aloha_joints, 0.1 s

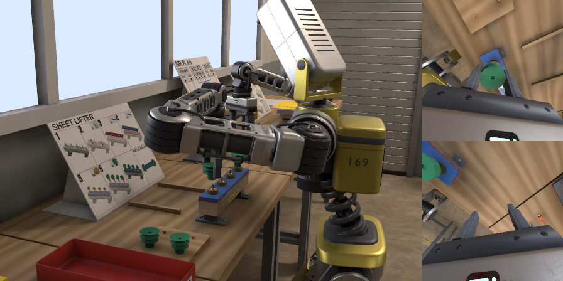R joints 106 85 -83 124 -75 108 -13, 310 -350 181, 0 0 -100, 81 -58 0, 64. L joints 99 24 -81 121 104 -97 -36, 305 43 151, 0 0 -100, 71 -70 -1, 45. Torso joints 374. Base. Camera -4 1193 526, 25 -94 -24, -96 -27 2
[1.723, 0.426, -1.418, 2.111, 1.807, -1.687, -0.636, 0.41, 1.858, 1.479, -1.447, 2.161, -1.307, 1.892, -0.218, 0.58, 0.374, 0.000, 0.000, 0.000]

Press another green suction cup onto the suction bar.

[1.757, 0.224, -1.414, 1.969, 1.814, -1.679, -0.494, 0.34, 1.857, 1.480, -1.448, 2.162, -1.307, 1.890, -0.219, 0.58, 0.374, 0.000, 0.000, 0.000]
